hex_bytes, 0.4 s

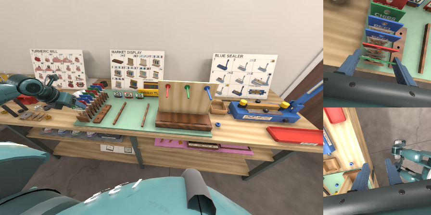R 413 153 160, 0 100 -1, -10 -1 -99, 35. L -441 365 420, 5 87 49, 99 0 -11, 69. Base. Head 14 42. Camera 486, 0 67 74, 100 0 0

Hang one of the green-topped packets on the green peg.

800800800800800800AEB8999EB6F7800800800717800800800800800
